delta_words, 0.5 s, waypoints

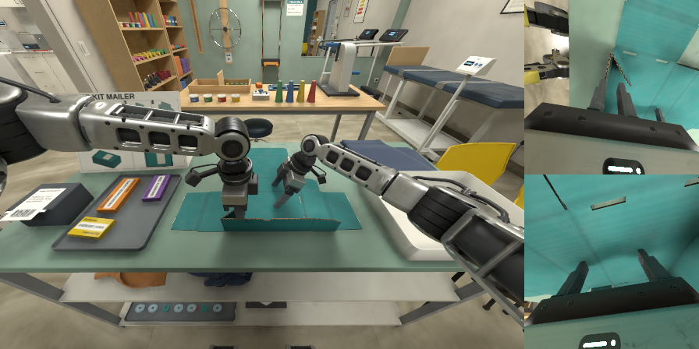R 48 432 416, -47 89 -1, 2 0 -100, 89. L -54 356 282, 0 100 4, 0 -4 100, 20. Base. Head 0 40. Camera 450, 0 64 77, 100 0 0

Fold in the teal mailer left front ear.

R down 16 cw 1 tipright 1 close 1 L up 10 away 2 tipaway 0 B500500500 E500500
